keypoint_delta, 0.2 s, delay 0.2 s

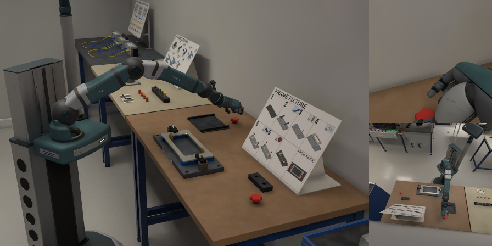R 246 747 1978, 22 76 61, 94 0 -34, 29, tips 15 17 125, 16 77 126, 6 44 74. Base. Camera 807, 0 38 93, 100 0 0

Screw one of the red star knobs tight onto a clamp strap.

R501527500494502500503502498t500498500i500502500m500500500 B500500500
